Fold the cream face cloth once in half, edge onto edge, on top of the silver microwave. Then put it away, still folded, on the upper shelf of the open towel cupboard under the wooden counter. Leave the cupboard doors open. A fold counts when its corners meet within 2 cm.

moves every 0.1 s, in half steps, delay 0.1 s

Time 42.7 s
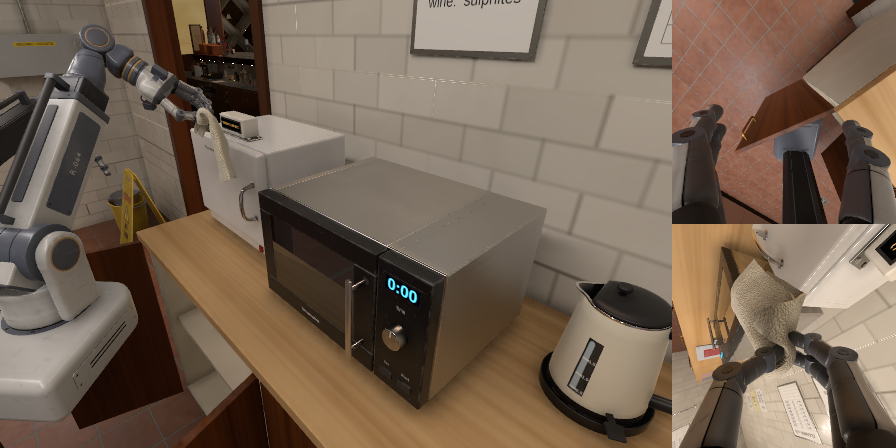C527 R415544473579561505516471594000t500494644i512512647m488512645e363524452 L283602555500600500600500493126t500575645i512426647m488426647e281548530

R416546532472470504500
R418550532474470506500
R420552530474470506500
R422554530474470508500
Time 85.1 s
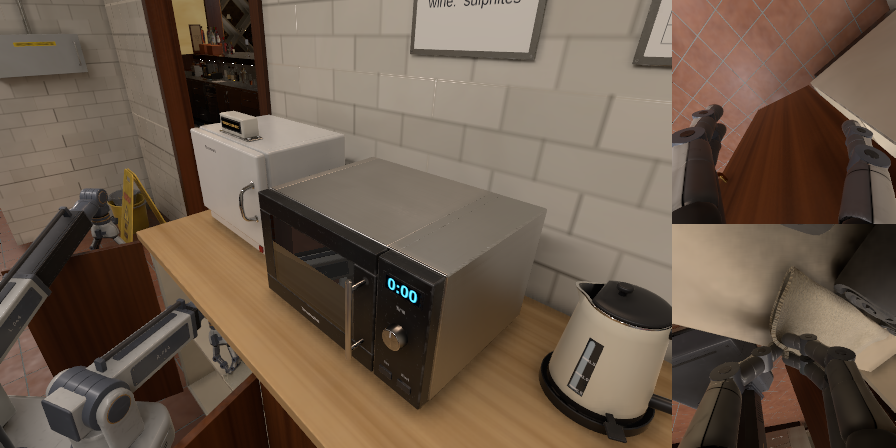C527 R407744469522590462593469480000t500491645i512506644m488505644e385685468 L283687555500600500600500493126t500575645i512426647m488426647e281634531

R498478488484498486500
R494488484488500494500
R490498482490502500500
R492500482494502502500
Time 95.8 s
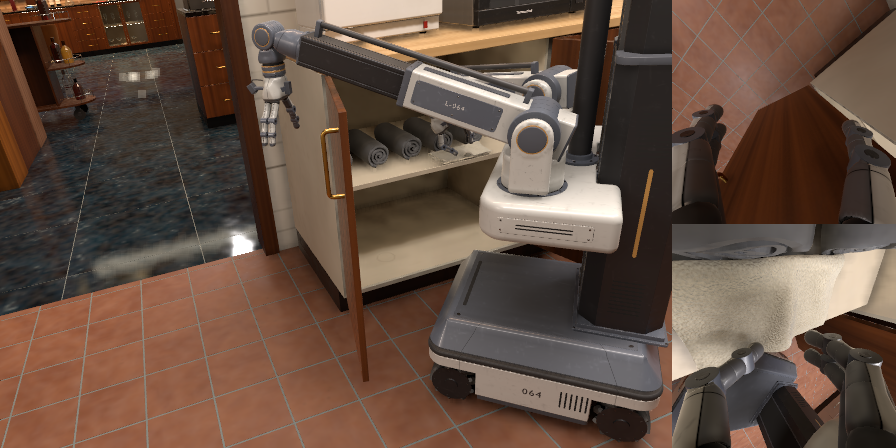C526 R599646673554584502580448530044t500469645i512530647m488530647e583592654 L457592582500600500542500591126t500575645i512426647m488426647e478539572

R545502517492504501500
R542500516494504500500
R542498516494504500500
R542498516495504498500
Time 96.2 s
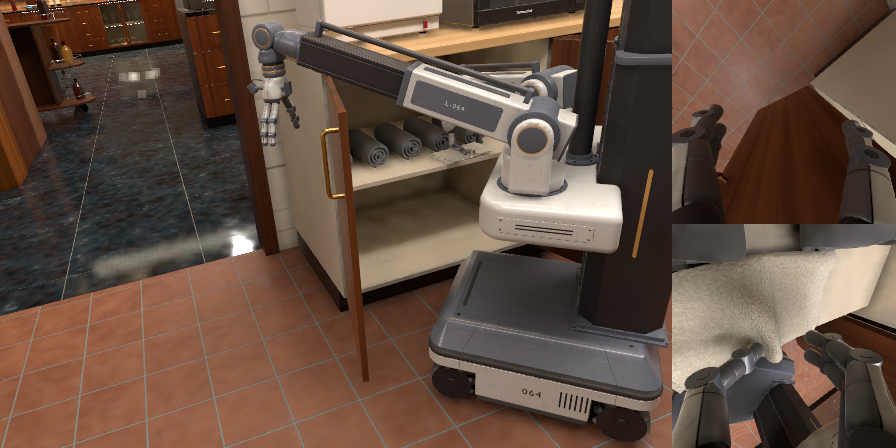C526 R608648677553584495581450530044t500469645i512530647m488530647e591592660 L457592582500600500542500591126t500575645i512426647m488426647e478539572

R543498518495502498500
R543498518496502500500
R542498516496502500500
R542496514497502499500
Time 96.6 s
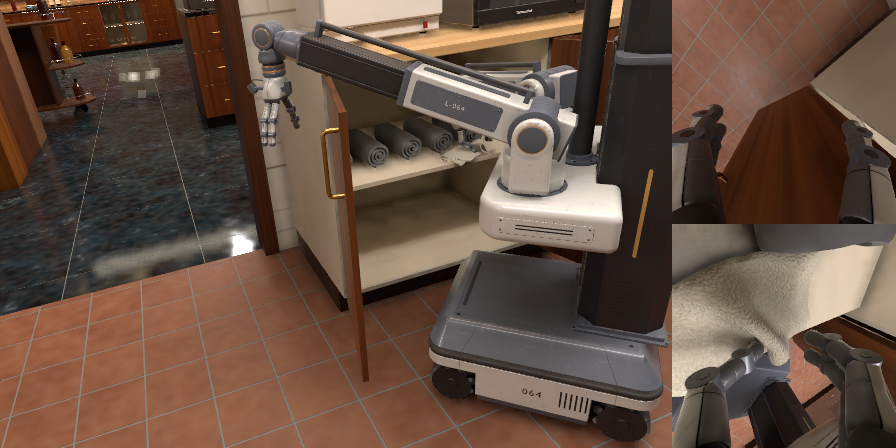C526 R617648680553584491582451530044t500469645i512530647m488530647e597592665 L457592582500600500542500591126t500575645i512426647m488426647e478539572

R539492513497502497500
R531480507499502492500
R520470501501502487500
R512470498504502488500
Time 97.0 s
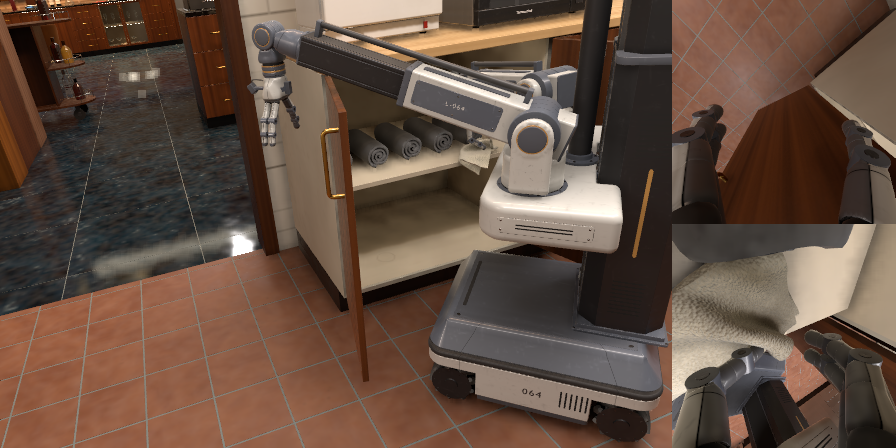C526 R624645682556582488580449530044t500469645i512530647m488530647e600591667 L457592582500600500542500591126t500575645i512426647m488426647e478539572

R507476497503502490500
R503486497502500493500
hold
hold
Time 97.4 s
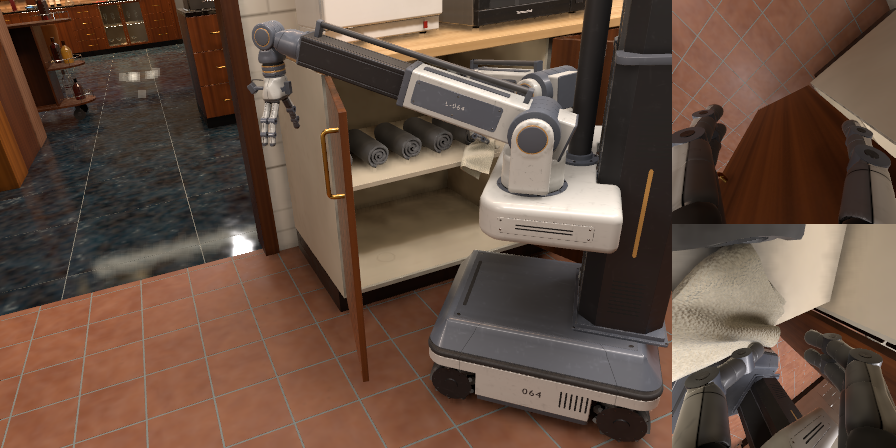C526 R625641682561578489577443528044t500469645i512530647m488530647e599590666 L457592582500600500542500591126t500575645i512426647m488426647e478539572

hold
hold
hold
hold
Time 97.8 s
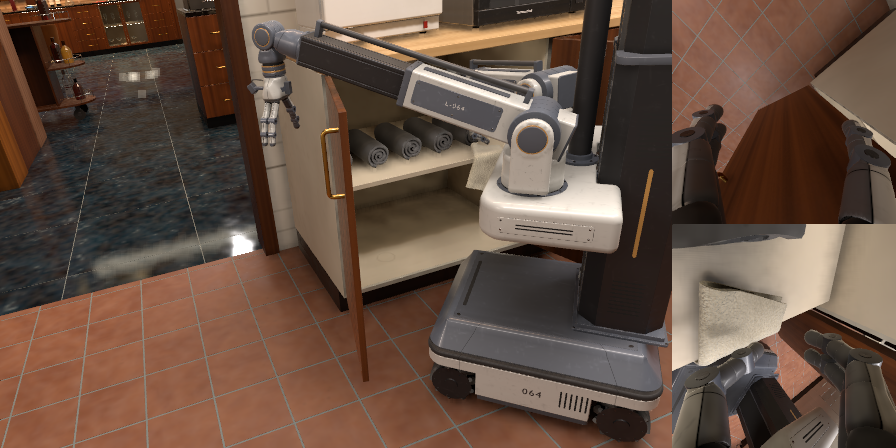C526 R625641682562578489577443528044t500469645i512530647m488530647e599590666 L457592582500600500542500591126t500575645i512426647m488426647e479539572

hold
hold
hold
hold
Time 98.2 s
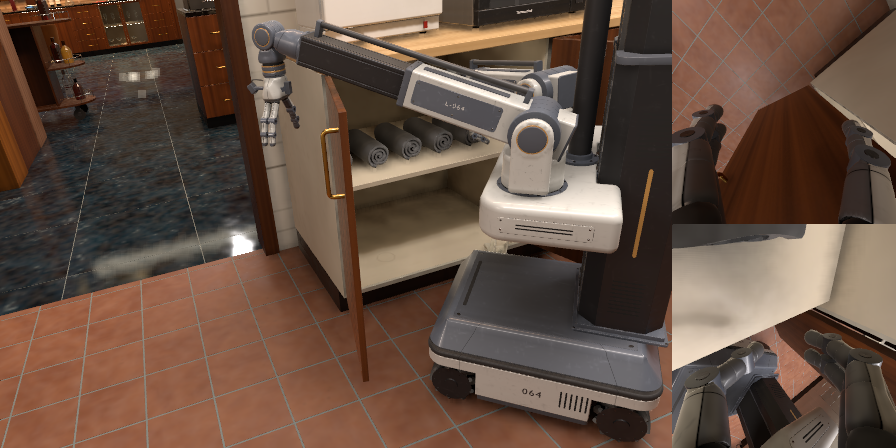C526 R625641682562578489577443528044t500469645i512530647m488530647e599590666 L457592582500600500542500591126t500575645i512426647m488426647e479539572

hold
hold
hold
hold
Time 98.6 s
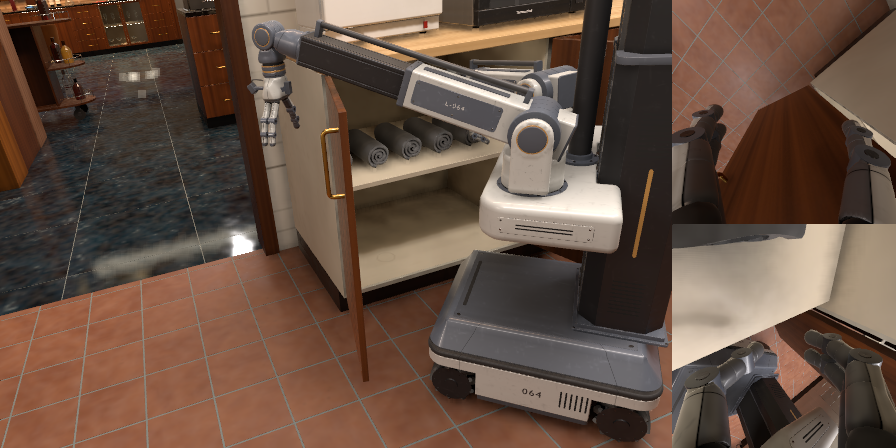C526 R625641682562578489577443528044t500469645i512530647m488530647e599590666 L457592582500600500542500591126t500575645i512426647m488426647e479539572

hold
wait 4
R490498495
R477498490498498501500
R456498480498494501500
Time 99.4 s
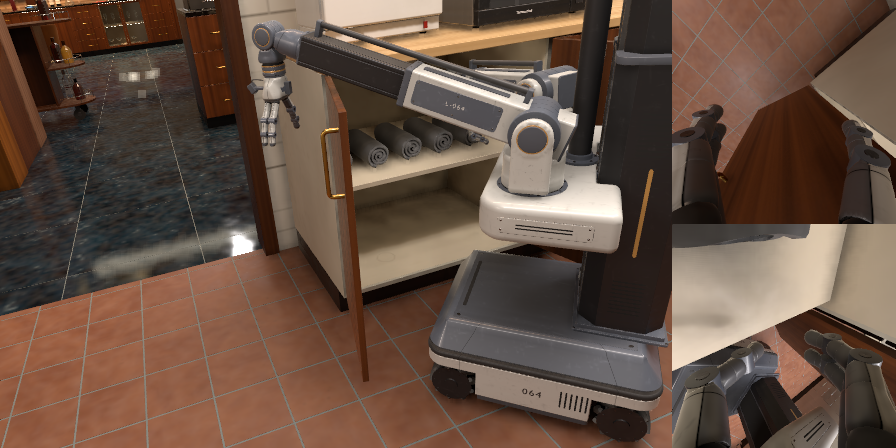C526 R623641681562578489577443529044t500469645i512530647m488530647e597590666 L457592582500600500542500591126t500575645i512426647m488426647e479539572

R438496472496492501500
R421496462496490501500
R413496456495488504500
R409496452496484506500
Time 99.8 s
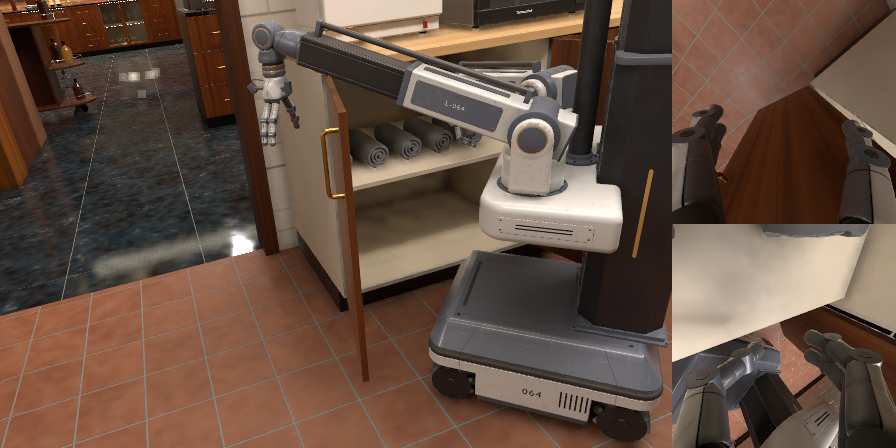C526 R607641674562578492575445536044t500469645i512530647m488530647e585590659 L457592582500600500542500591126t500575645i512426647m488426647e479539572

R412496448494480507500
R414496443492476507500
R419498441490472506500
R425502439487470505500
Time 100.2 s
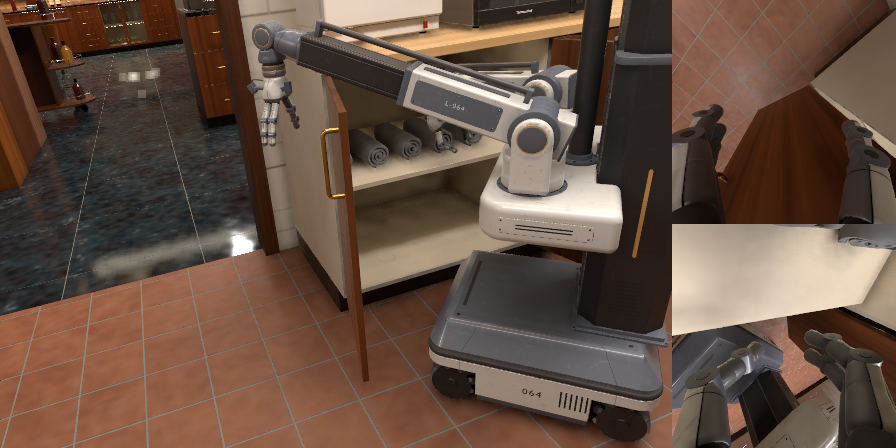C526 R589641663559581499569450552044t500469645i512531647m488530647e572589648 L457592582500600500542500591126t500575645i512426647m488426647e479539572

R431504438485468506500
R440506437483468506500
R447506439481466505500
R454508441479468506500
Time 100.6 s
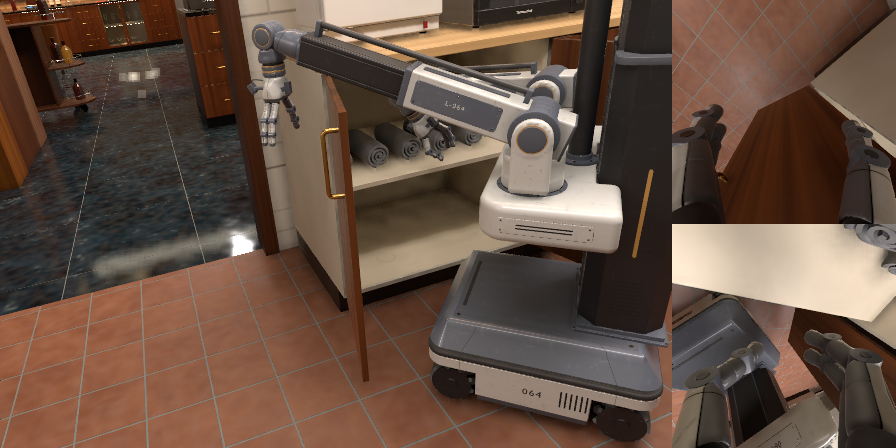C526 R576642650556582503556459572044t500469645i512530647m488530647e563589636 L457592582500600500542500591126t500575645i512426647m488426647e479539572

R456510442479468506500
R458510441478468504500
R460510440478468504500
R464512439479468506500
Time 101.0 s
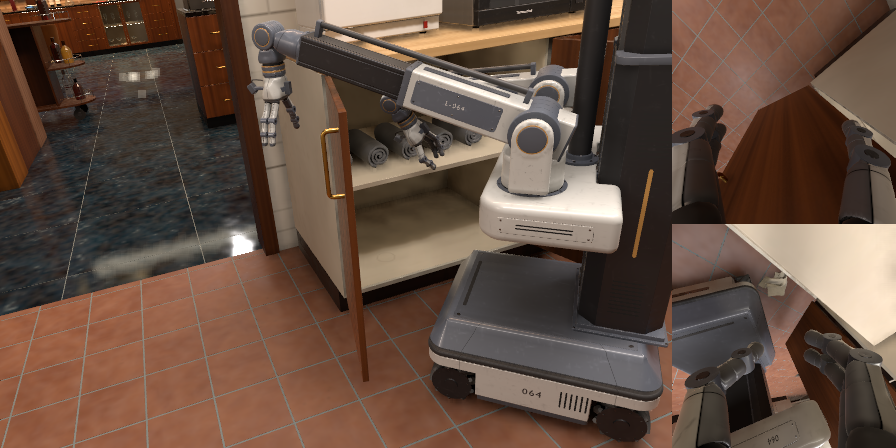C526 R566645638553585503538473589044t500469645i512531647m488530647e557590626 L457592582500600500542500591126t500575645i512426647m488426647e479539572

R466514438479470506500
R468512444481474505500
R473510452484476504500
R483506466488482502500
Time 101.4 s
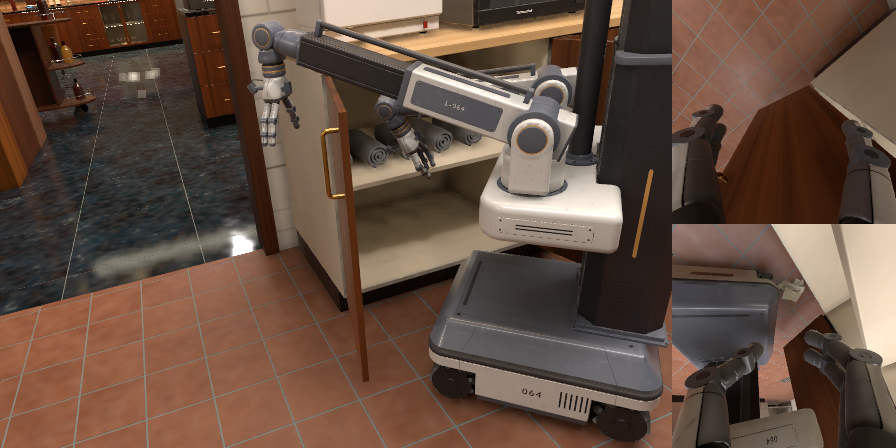C526 R559648626550587503519486597044t500469645i512531647m488530647e553591618 L457592582500600500542500591126t500575645i512426647m488426647e478539572

R489504476492490501500
R496500489494496502500
R499498496
hold
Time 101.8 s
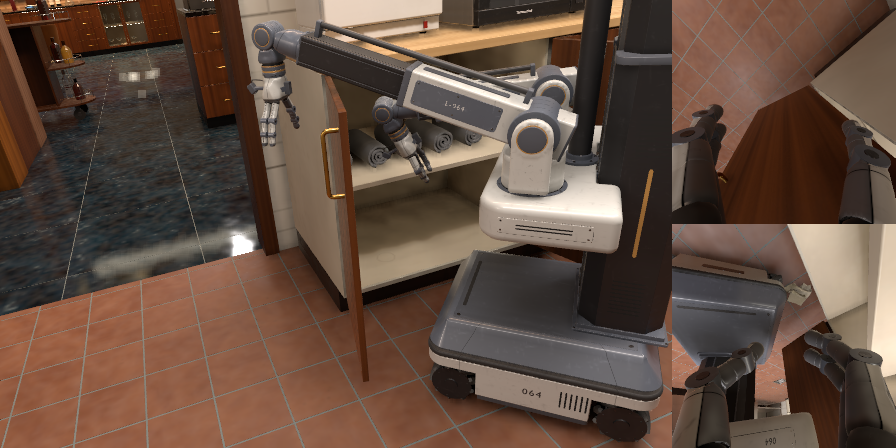C526 R558648623549587501514490598044t500469645i512531647m488530647e552592616 L457592582500600500542500591126t500575645i512426647m488426647e479539572

hold
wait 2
R503498501
hold
hold
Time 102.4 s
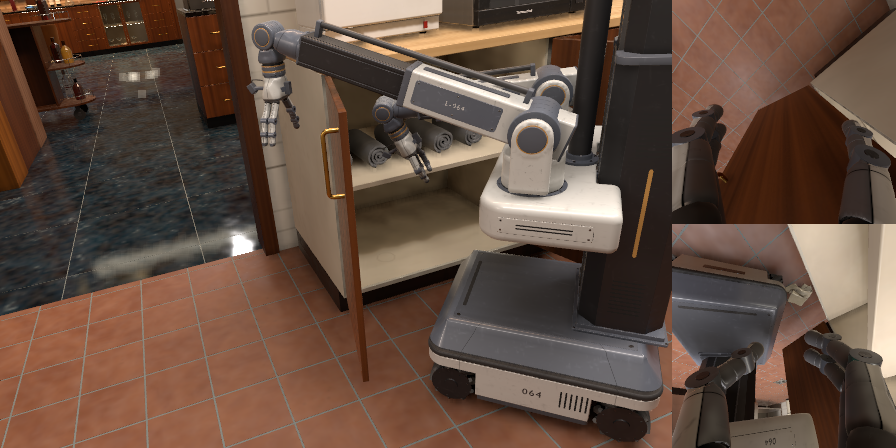C526 R558648623549587501515490598044t500469645i512531647m488530647e552592616 L457592582500600500542500591126t500575645i512426647m488426647e479539572

hold
R502496506501496497500t500491500i500508500m500509500 L498476488500498500500
R502494512501490497500t500483500i500517500m500517500 L491456476500496500500
R502490521500482496500t500476500i500524500m500524500 L485444461500492500500
R503488531500476494500t500481500m500519500 L481444450500490500500
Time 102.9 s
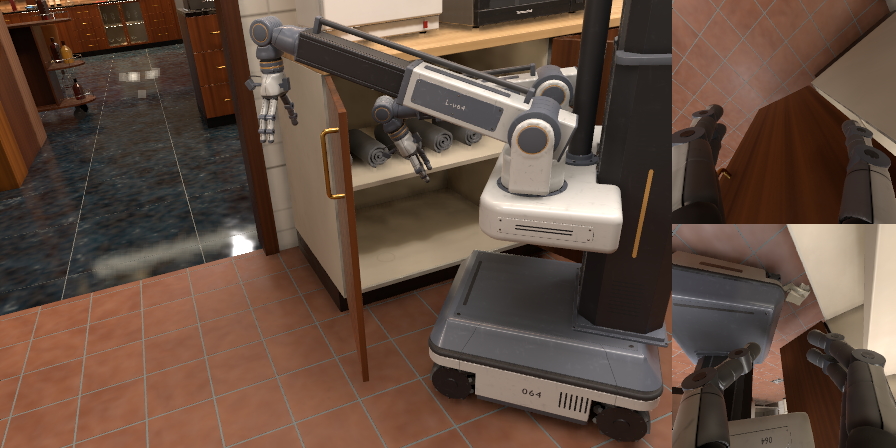C526 R558648625550587504510490599065t500458646i512540647m488540647e552592616 L456586579500600500540500592126t500575645i512426647m488426647e477533568

R504486539500470489500 L477446434500488500500
R506484543499466487500 L475446424500486500500
R506484545499462487500i500502500 L474446416500484500500
R507484547500462489500 L480450420500484500500
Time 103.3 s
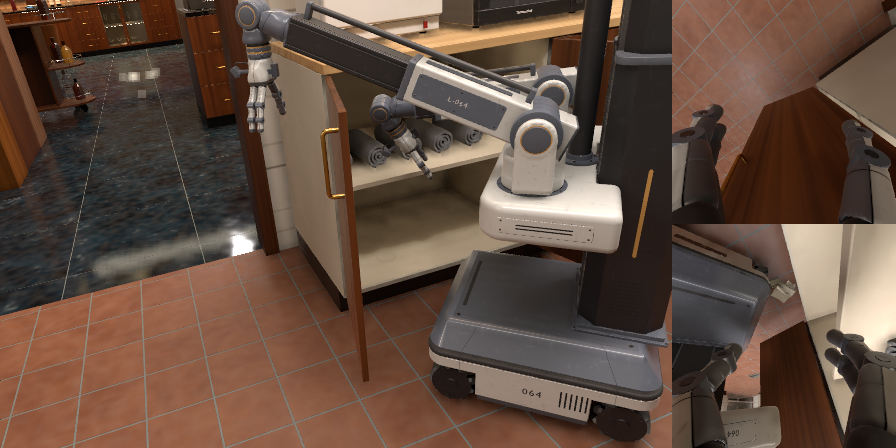C526 R559645634554583515487491599094t500443646i512555647m488555647e550591618 L450575565500600500531500595126t500575645i512426647m488426647e471523555

R505484547502462489500 L490468446
R506484543502466489500 L498486479498496501500
R504490526502478493500 L501496497
R502494510
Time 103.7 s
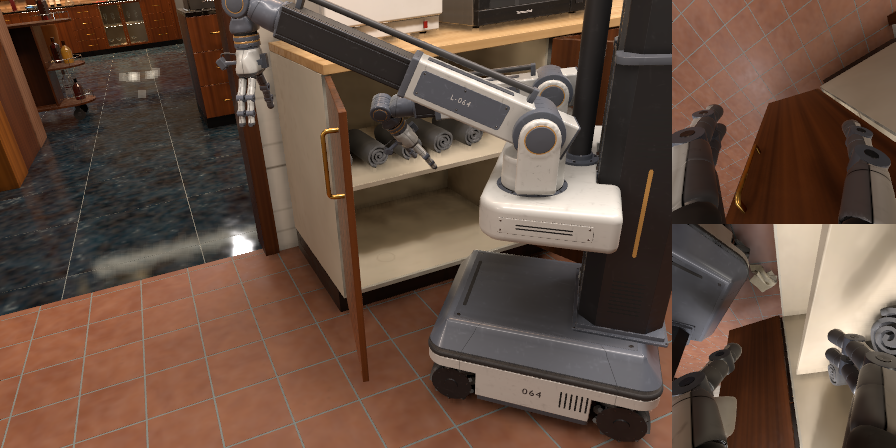C526 R560642643555578529462493592095t500443646i512556647m488555647e551591619 L448570556500600500525500597126t500575645i512426647m488426647e470520550

R501496502500498500500
R502498499
hold
hold
hold
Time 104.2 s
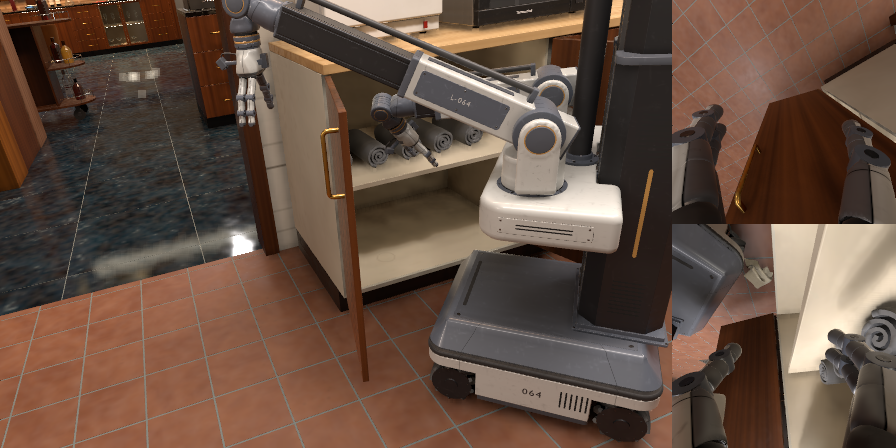C526 R560642644555578530460493591095t500443646i512556647m488555647e551591619 L448570556500600500525500597126t500575645i512426647m488426647e470520550

L502496499
L502494499
hold
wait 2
R498496505502496499500 L501500487501498502500
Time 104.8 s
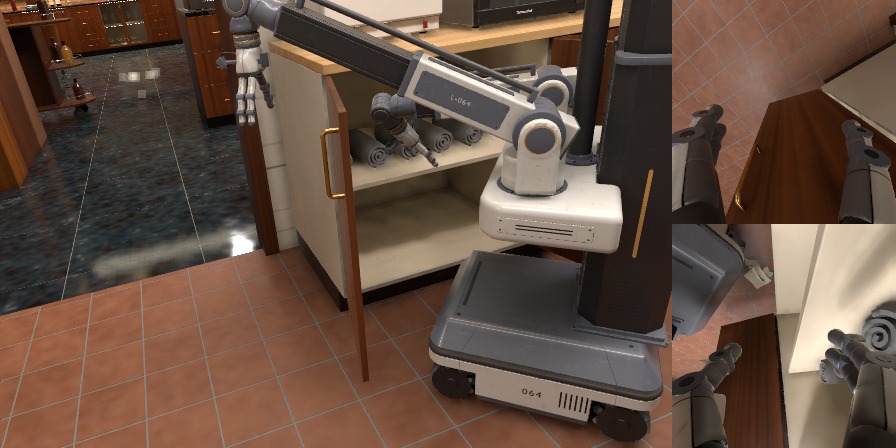C526 R560642644555578530460493591095t500443646i512556647m488555647e551591619 L448570556500600500525500597126t500575645i512426647m488426647e470519550

R496492512503492497500 L500502472501494504500
R493488522504484494500 L497504454502492506500
R489484534504476494500 L497506441502490506500
R486482542505470492500 L498508423501486508500
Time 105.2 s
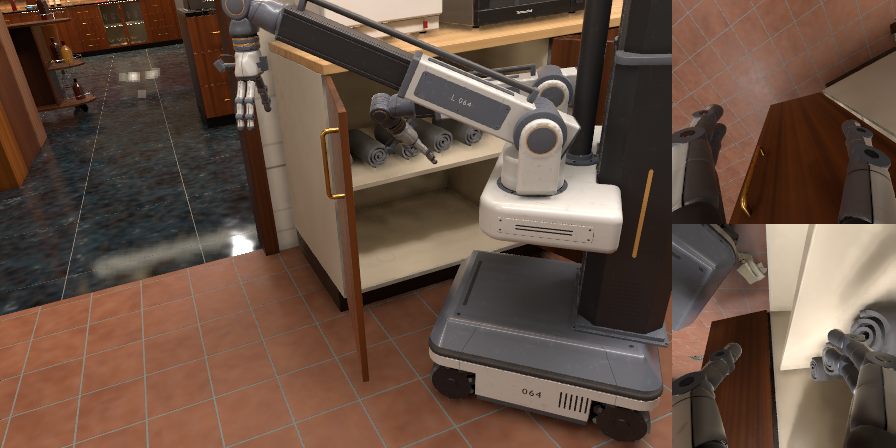C526 R558640649553576538450493586095t500443645i512556647m488555647e550591619 L447571547497600501520500598126t500575645i512426647m488426647e471521542

R484480547509466490500 L500510412502484510500
R484478549509464490500 L502510405500482511500
R485478551509464490500 L504512404500482511500
R485478551509464490500 L507512407500482511500
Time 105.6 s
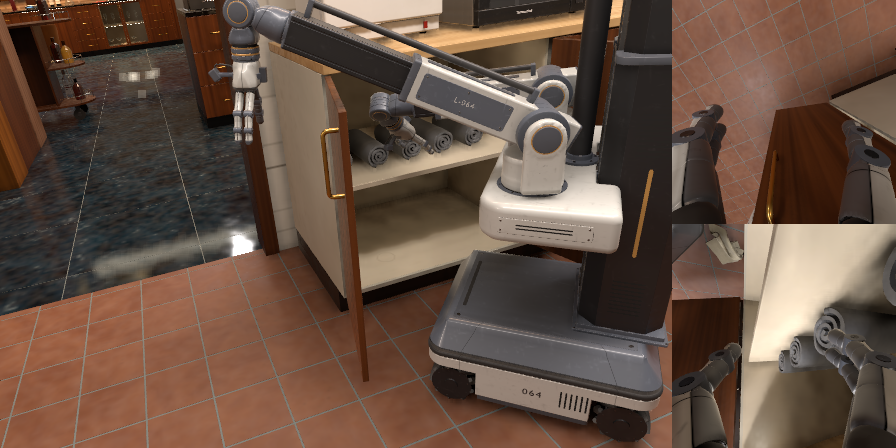C526 R555636659547570554430493571095t500443645i512556647m488555647e550591619 L447574528489599501508500600126t500575645i512426647m488426647e476524526

R483478551511462489500 L512510408500484511500
R483478551511462489500 L514508407500484511500
R485480551509464490500 L516508408500482511500
R485480551509464490500 L517508410499482509500
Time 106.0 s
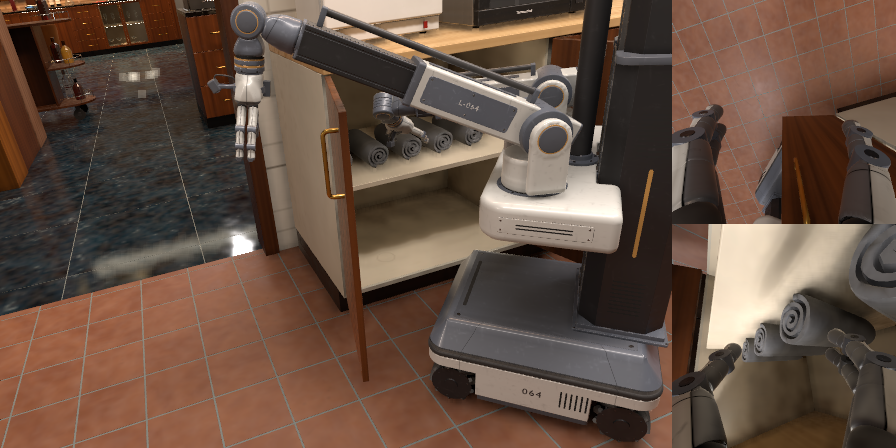C526 R551632671536562569413495549095t500443645i512556647m488555647e553591621 L449577509482598500495499600126t500575645i512426647m488426647e482527510

R483480550509462490500 L517504410498482505500
R477482541507462491500 L517500410499482503500
R470486533506462493500 L517498410498482501500
R462490523506462498500 L519498411498484501500
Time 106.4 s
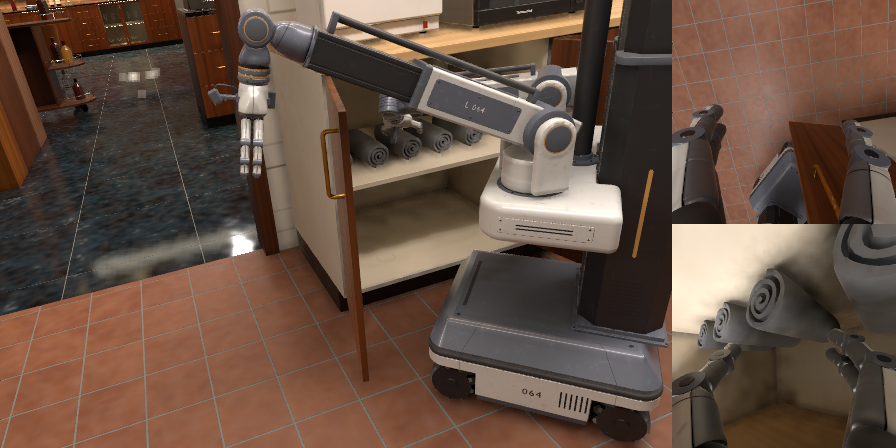C526 R545629680519557580403499524095t500443645i512556647m488555647e557591623 L452578490479598497482499598126t500575645i512426647m488426647e486528495

R454494515506462498500 L522498412498484501500
R448496509504462500500 L526498411500482500500
R445498506503460501500 L526498413500482500500
R446498506503460501500 L529498414500482500500
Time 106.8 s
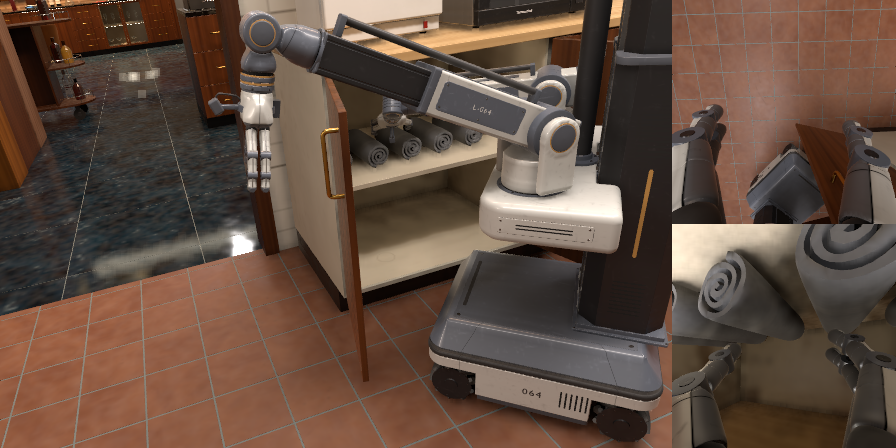C526 R534628683497555584400500496095t500443645i512556647m488555647e559591623 L456578471480598494470499596126t500575645i512426647m488426647e490529481

R446498506503462501500 L532498417500484500500
R450498504503466501500 L532498428498486501500
R458496503503470501500 L526498441497488499500
R471498503500478500500 L520496456499490498500
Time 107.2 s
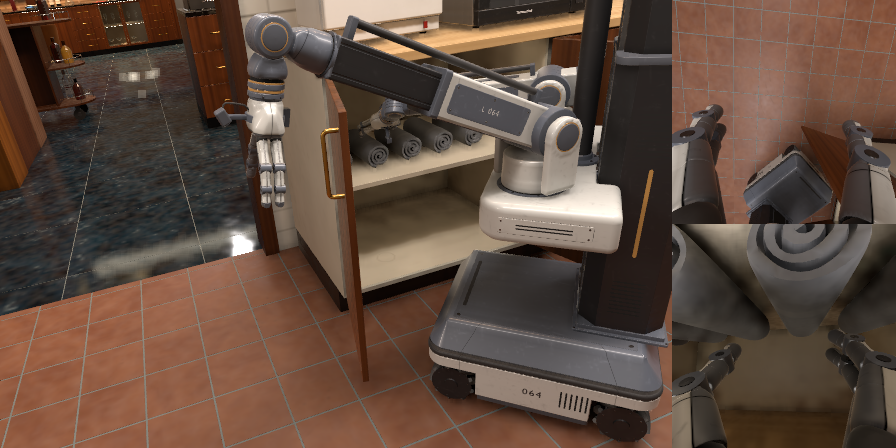C526 R523628683476553581404500472095t500443645i512556647m488555647e561592625 L462578455480598492461500592126t500575645i512426647m488426647e495529469

R482498503500486500500 L516496468500492500500
R490498502501492502500 L509498486
L505498496
hold
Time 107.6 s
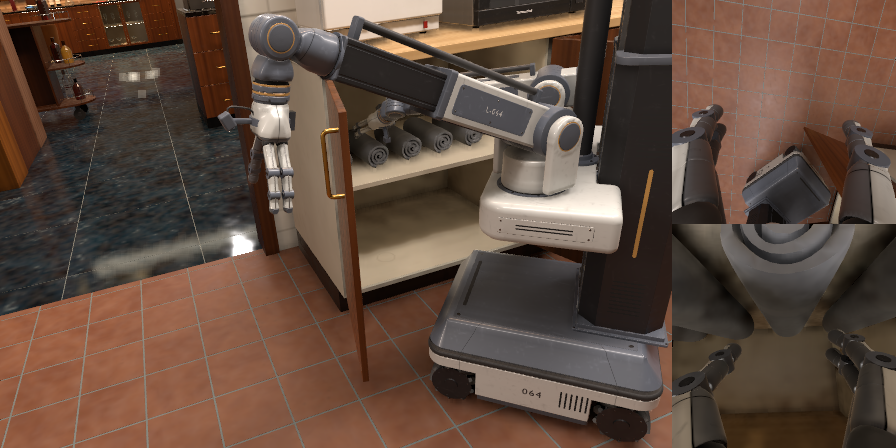C526 R520628684470553580406500465095t500443645i512556647m488555647e561592626 L464578451481598491457500590126t500575645i512426647m488426647e496529466

hold
R500500500
R498504501
R497508499
R497510497
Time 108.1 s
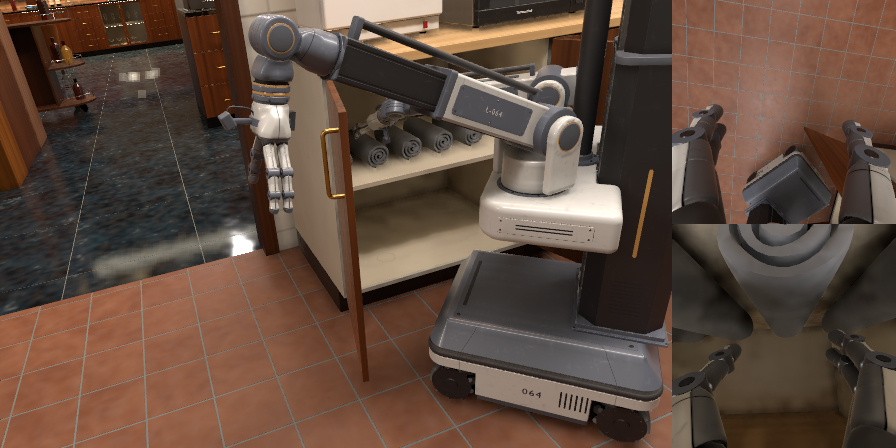C526 R520629684470553580406500466095t500443645i512556647m488555647e561593626 L464578451481598491457500590126t500575645i512426647m488426647e496529466

R497510497
R497508499
R497508499
R497510499
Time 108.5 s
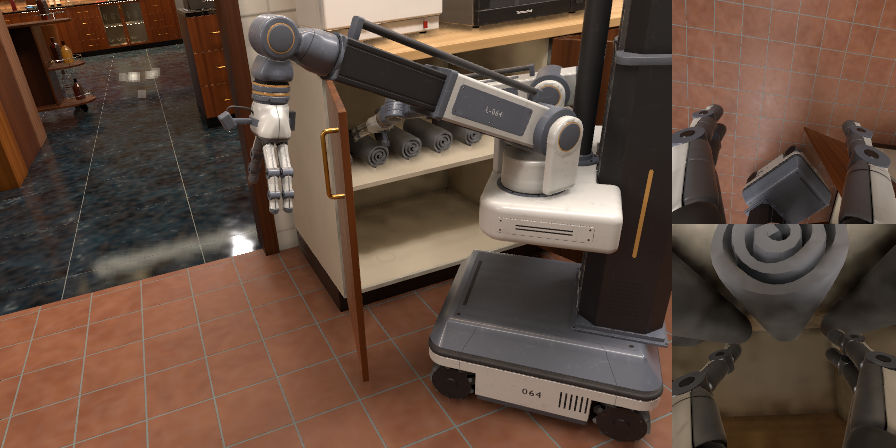C526 R519632683471553580406500466095t500443645i512556647m488555647e560595625 L464578451481598491457500590126t500575645i512426647m488426647e496529466

R498510501
R500510500
R500510500
R500510500
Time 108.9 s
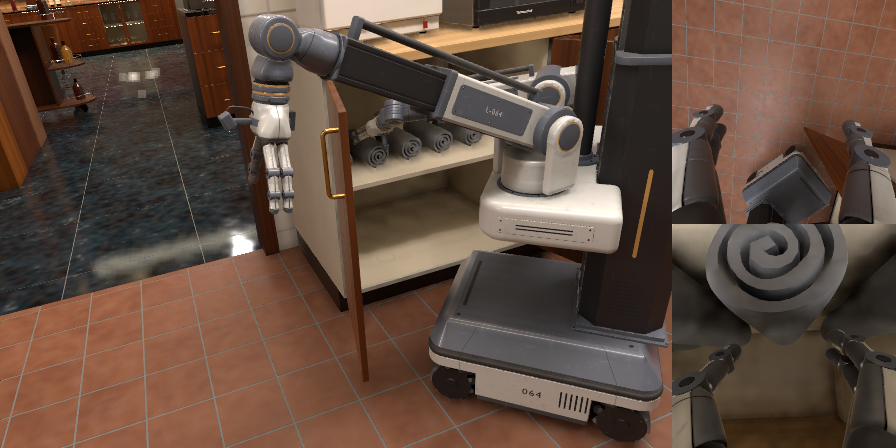C526 R519634683471553580406500466095t500443645i512556647m488555647e559597625 L464578451481598491457500590126t500575645i512426647m488426647e496529466

R500508500
R502508499
R502510499
R500510500
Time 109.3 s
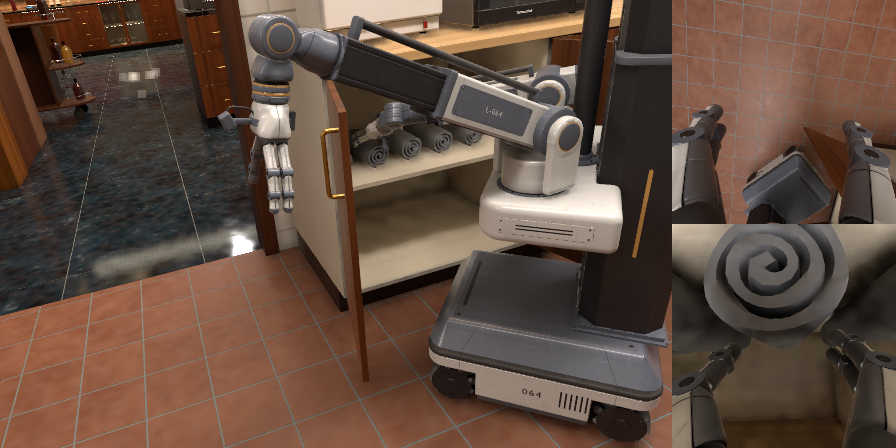C526 R518637683470553580406499466095t500443645i512556647m488555647e559599625 L464578451481598491457500590126t500575645i512426647m488426647e496529466

R501510502
R501510502
R502510499
R502510499
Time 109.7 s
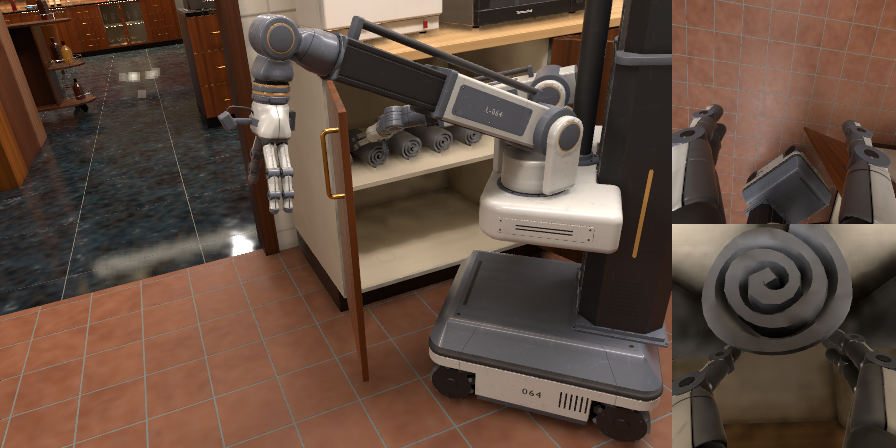C526 R518639683471553580406500466095t500443645i512556647m488555647e559601625 L464578451481598491457500590126t500575645i512426647m488426647e496529466

R500510500
R501510502
R500508500
R502508499
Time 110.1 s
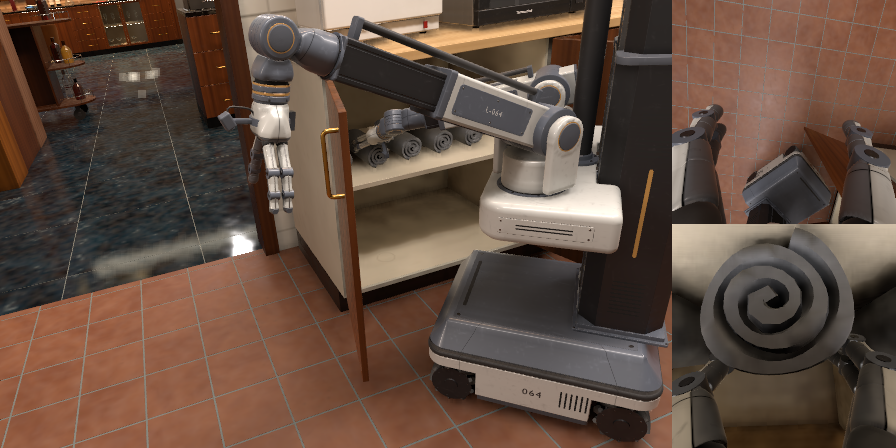C526 R518642683471553580406500466095t500443645i512556647m488555647e559603626 L464578451481598491457500590126t500575645i512426647m488426647e496529466

R500510500
R500510500
R500510500
R502510499
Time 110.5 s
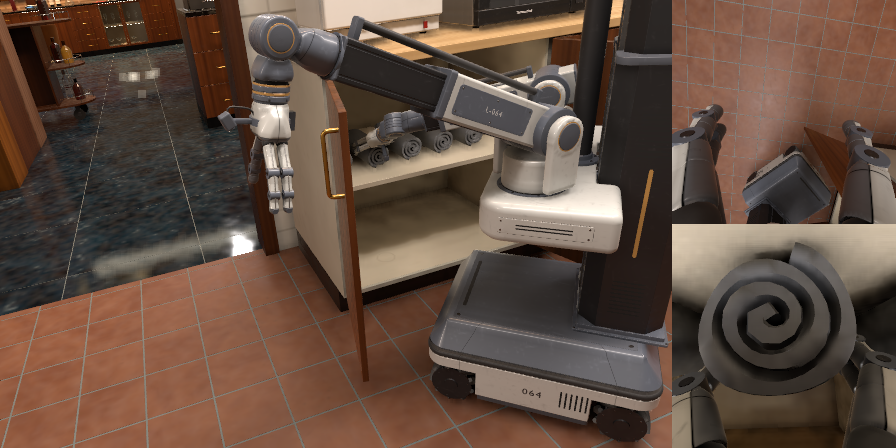C526 R518644683471553580406500466096t500443645i512556647m488555647e559605626 L464578451481598491457500590126t500575645i512426647m488426647e496529466

R502510499
R501508502
hold
R500500500
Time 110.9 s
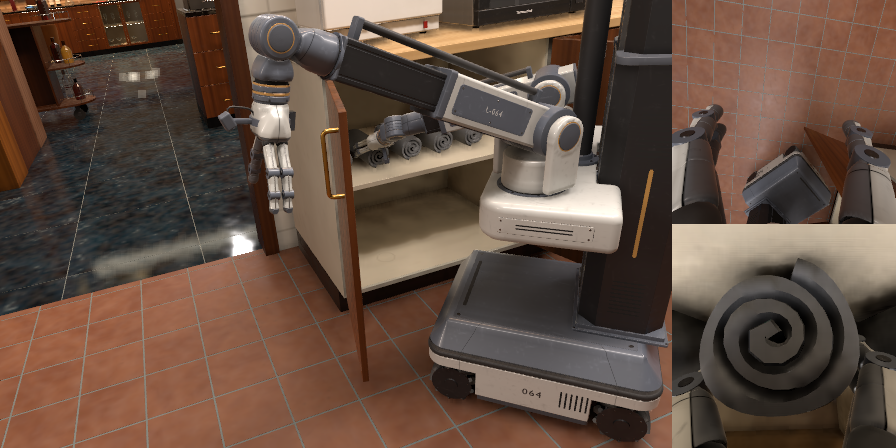C526 R518646683471553580406500466097t500442645i512556647m488555647e559606626 L464578451481598491457500590126t500575645i512426647m488426647e496529466

hold
Rt500502501
Ri500494500m500494500
Rt500503500i500489500m500489500
Rt500501500i500489500m500489500
R500498500500500500500i500489500m500489500
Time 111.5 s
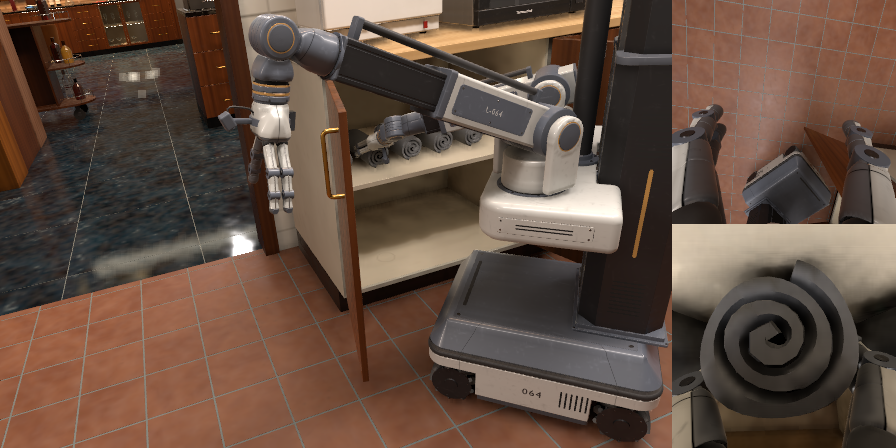C526 R518646683471553580406500466089t500442645i512548647m488547647e559606626 L464578451481598491457500590126t500575645i512426647m488426647e496529466

Rt500504500i500500499m500501500
Rt500511501i500497500m500498500
Rt500518501i500493500m500494500 L502496499
Rt500519500i500489500m500489499
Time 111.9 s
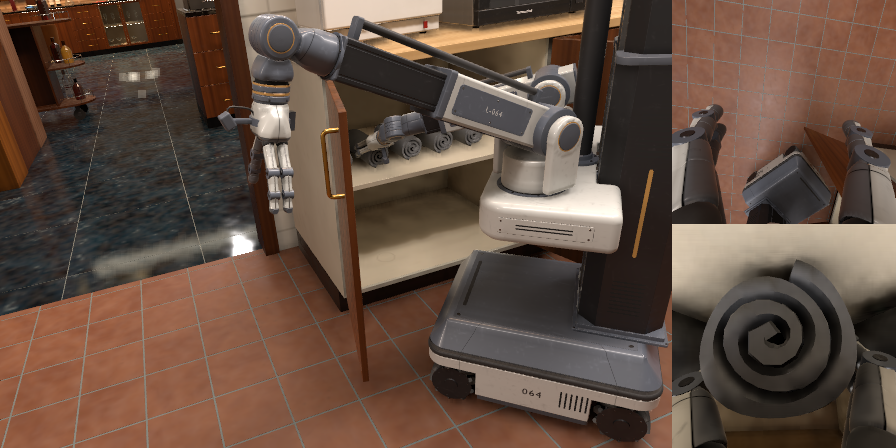C526 R518646683471553580406500466086t500445646i512548647m488547647e559606626 L464578451481598491457500590126t500575645i512426647m488426647e496529466

Rt500519500i500485499m500485499
Rt500519499i500484499m500485499
hold
Ri500487499
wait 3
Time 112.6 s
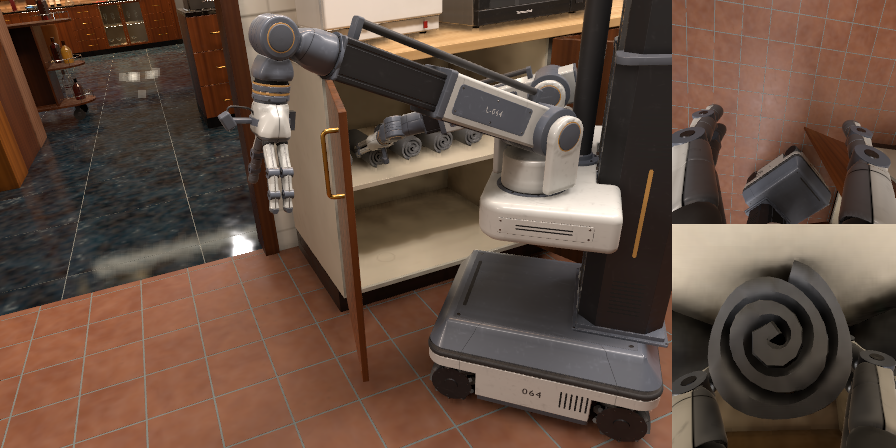C526 R518646683471553580406500466075t500450645i512542646m488542647e558606626 L464578451481598491457500590126t500575645i512426647m488426647e496529466

hold
Rt500520499i500484499m500483498
Rt500531495i500476496m500475495
Rt500538492i500472494m500470493
R503496501i500473494
R503492501t500538491i500472494m500470493
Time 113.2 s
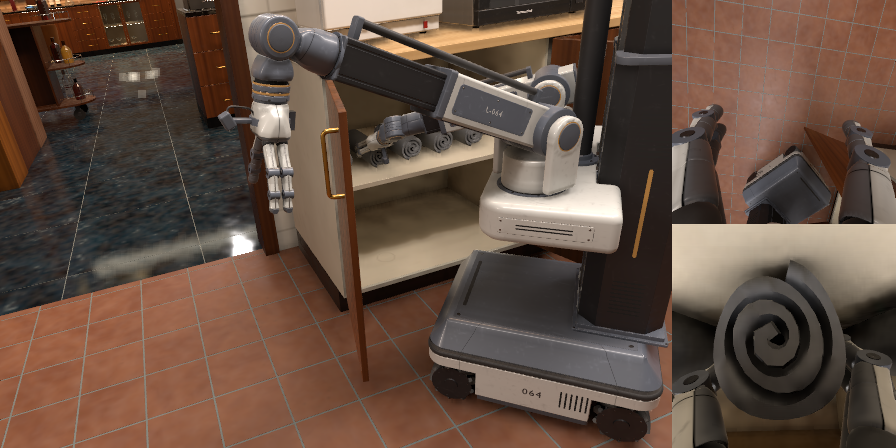C526 R518646683471553580406500466066t500455645i512538646m488538647e559606626 L464578451481598491457500590126t500575645i512426647m488426647e496529466

R500488500i500472494
R500488500m500471492
R502488499
R502488499
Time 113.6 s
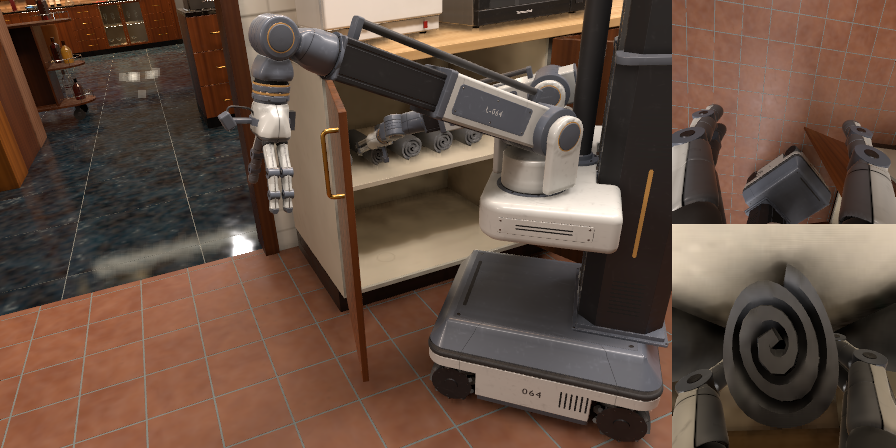C526 R518644683471553580406500466056t500460645i512533646m488534647e559605626 L464578451481598491457500590126t500575645i512426647m488426647e496529466

R502486499t500530492i500479495m500475493
R502488499t500527493i500481496m500477494
Rt500524494i500484496m500480494
R500494500t500521495i500487497m500483495
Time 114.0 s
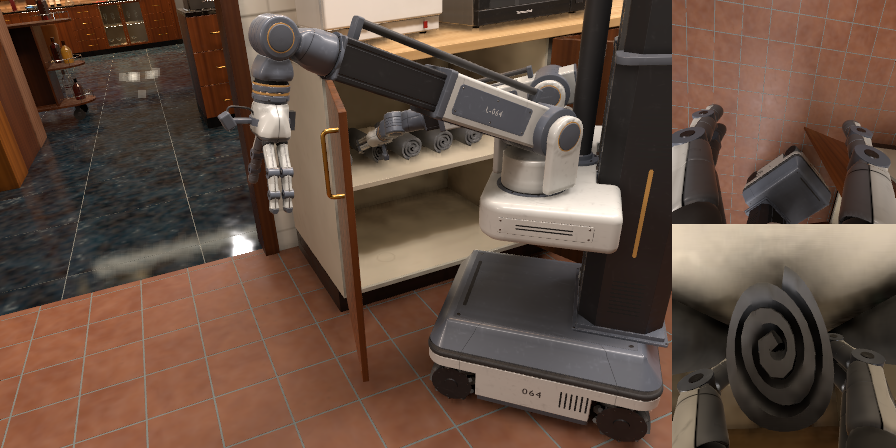C526 R519643683471553580406500466052t500462645i512530645m488532646e559603626 L464578451481598491457500590126t500575645i512426647m488426647e496529466

Rt500518496i500489498m500485496
Rt500517497i500490498m500486496
Rt500518496i500489498m500485496
Rt500528492i500481496m500477493
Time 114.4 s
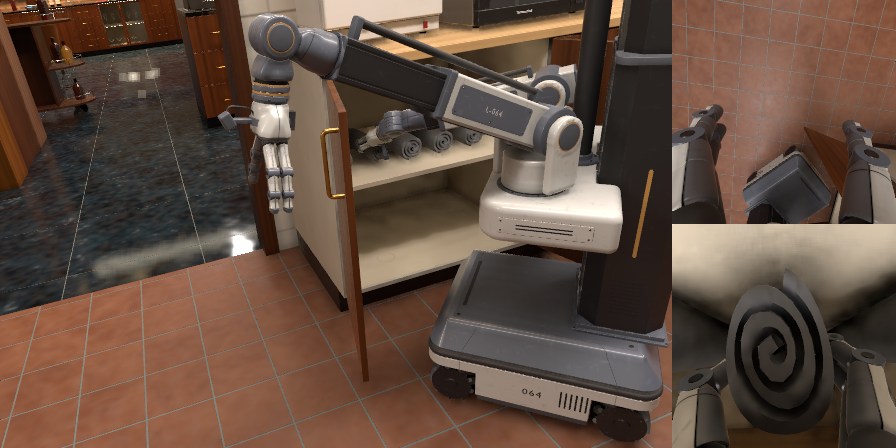C526 R518642683471553580406500466053t500462645i512531645m488533646e559603626 L464578451481598491457500590126t500575645i512426647m488426647e496529466

Rt500530492i500479496m500475493
Rt500535489i500474493m500470490
Ri500474493
Rm500470490
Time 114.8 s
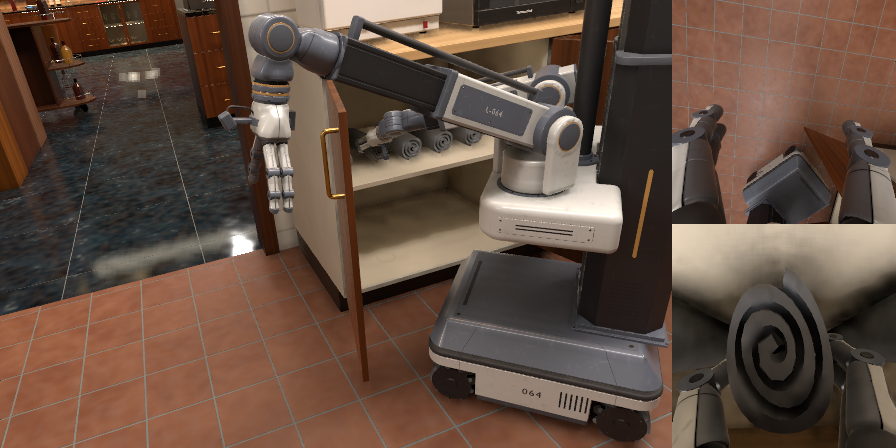C526 R518642683471553580406500466050t500463645i512529645m488531646e559603626 L464578451481598491457500590126t500575645i512426647m488426647e496529466

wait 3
R502492499
R502486499
R502482499
R500482500
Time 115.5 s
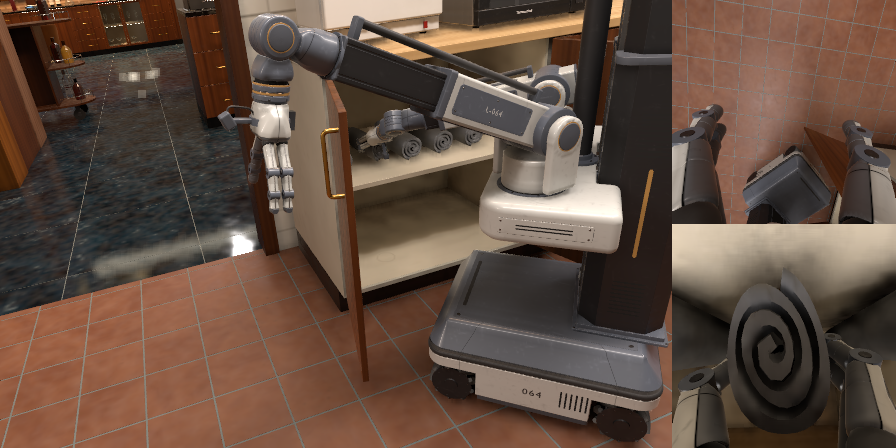C526 R518641683471553580406500466049t500463645i512529645m488530646e559602625 L464578451481598491457500590126t500575645i512426647m488426647e496529466

R500484500
R502484499
R502482499
R503482501
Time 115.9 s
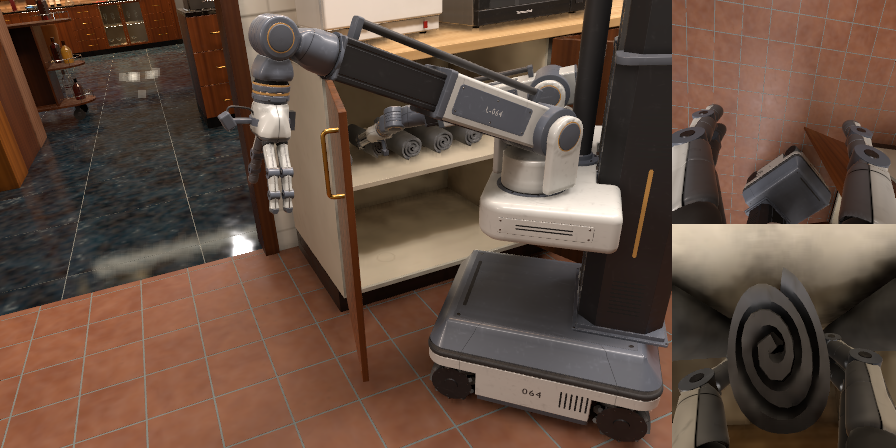C526 R518638683471553580406500466049t500463645i512529645m488530646e559599625 L464578451481598491457500590126t500575645i512426647m488426647e496529466

R503486501
hold
R500496500
hold
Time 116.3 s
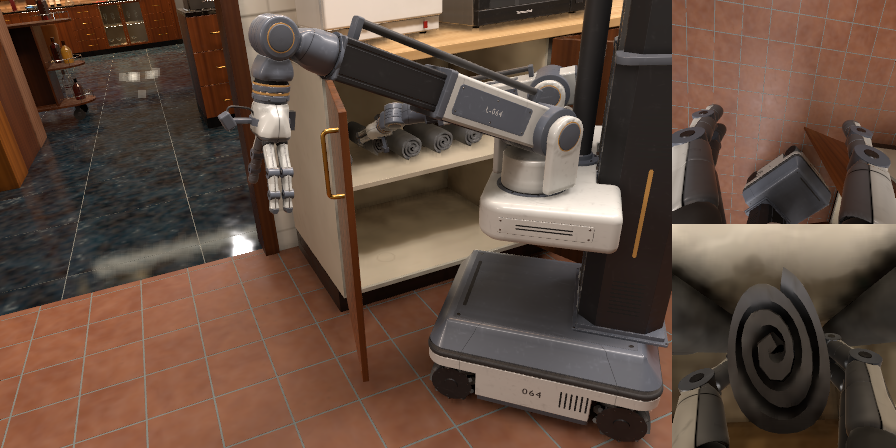C526 R518636683471553580406500466049t500463645i512529645m488530646e559598625 L464578451481598491457500590126t500575645i512426647m488426647e496529466

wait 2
R501494491501500497500
R502490482502498493500
R503482469501496487500
R506478459500496483500
